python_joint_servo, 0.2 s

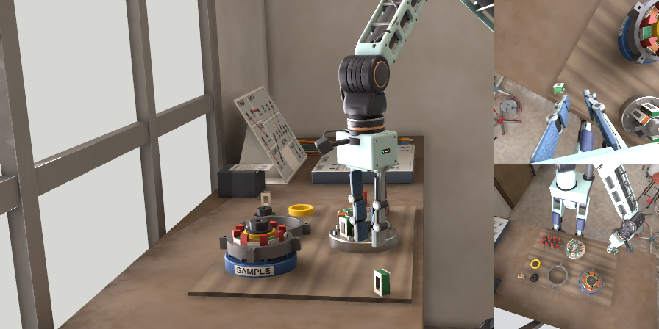R joints -34 44 21 90 -19 50 15, 389 411 107, -1 -1 -100, 74 -68 0, 34. Torso joints 380. Base. Camera 272 1652 495, 26 -95 -20, -97 -25 -6
arm.servo_j([-0.596, 0.770, 0.372, 1.576, -0.337, 0.870, 0.264])
arm.gripper.move(0.034)
torso.move(0.380)
base.move(0.000, 0.000, 0.000)

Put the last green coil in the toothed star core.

arm.servo_j([-0.701, 0.828, 0.321, 1.477, -0.305, 0.884, 0.464])
